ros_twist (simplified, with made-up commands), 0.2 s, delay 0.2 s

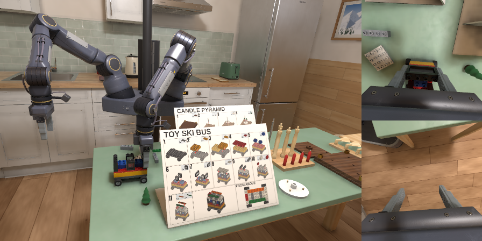R 494 -337 921, 0 0 -100, 97 26 0, 78. L 541 62 840, 1 -1 -100, 97 26 0, 63. Base. Camera 1308 158 1298, -94 5 -34, 3 100 6

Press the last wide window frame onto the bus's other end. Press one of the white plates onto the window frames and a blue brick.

right_twist: {linear: {x: 0.000, y: 0.000, z: 0.000}, angular: {x: 0.00, y: 0.00, z: 0.00}}
right_gripper: {position: 0.078}
left_twist: {linear: {x: 0.004, y: -0.002, z: 0.028}, angular: {x: 0.00, y: 0.00, z: 0.00}}
left_gripper: {position: 0.053}
cmd_vel: {linear: {x: 0.000, y: 0.000}, angular: {z: 0.00}}
